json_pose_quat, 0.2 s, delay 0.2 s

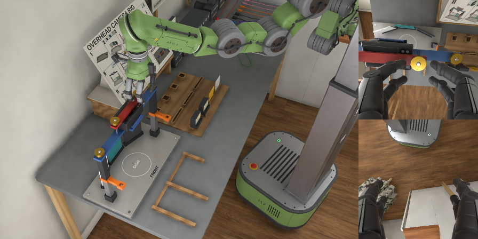R 84 -368 70, 0 0 -100, 98 17 0, 126, tips 18 -74 147, 18 74 147, -18 74 147, -18 -74 147. L 334 707 325, 0 0 -100, 36 -93 0, 44, tips 18 30 146, 18 -30 146, -18 -30 146, -18 30 146. Base. Camera -344 1253 1133, 46 -50 -73, -73 -69 0
{"right": {"position": [0.084, -0.368, 0.070], "rotation": [0.002, -0.643, -0.766, 0.002], "gripper": 0.126, "thumb": [0.018, -0.074, 0.147], "index": [0.018, 0.074, 0.147], "middle": [-0.018, 0.074, 0.147], "ring": [-0.018, -0.074, 0.147]}, "left": {"position": [0.334, 0.707, 0.325], "rotation": [0.001, 0.983, 0.183, 0.000], "gripper": 0.044, "thumb": [0.018, 0.030, 0.146], "index": [0.018, -0.030, 0.146], "middle": [-0.018, -0.030, 0.146], "ring": [-0.018, 0.030, 0.146]}, "base": [0.000, 0.000, 0.000]}

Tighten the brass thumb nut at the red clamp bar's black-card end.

{"left": {"position": [0.334, 0.709, 0.324], "rotation": [0.001, 0.993, 0.120, -0.001], "gripper": 0.010, "thumb": [0.018, 0.013, 0.146], "index": [0.018, -0.015, 0.146], "middle": [-0.018, -0.013, 0.147], "ring": [-0.018, 0.013, 0.147]}}
